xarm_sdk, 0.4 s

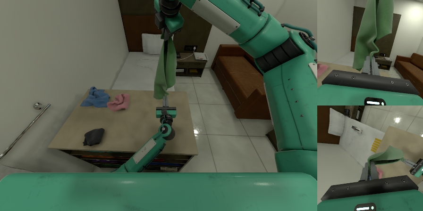R 652 -30 1349, 60 4 -80, -67 -53 -53, 5. L 578 -41 1036, 99 1 12, 1 -100 -1, 3. Base. Head 0 50. Camera 133 -1 1506, 64 0 -77, 0 -100 0
right.set_servo_cartesian([651.6, -30.5, 1349.3, -146.7, -17.0, -62.4])
right.set_gripper_position(38)
left.set_servo_cartesian([577.7, -41.2, 1036.5, -4.9, -82.8, -174.6])
left.set_gripper_position(23)
base.move(0.0, 0.0, 0.0)
head.move(0.0, 50.0)

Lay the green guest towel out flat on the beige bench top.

right.set_servo_cartesian([642.0, -68.4, 1323.6, -153.1, -21.7, -47.4])
right.set_gripper_position(26)
left.set_servo_cartesian([576.5, 8.9, 1074.1, -35.9, -88.5, -157.9])
left.set_gripper_position(0)
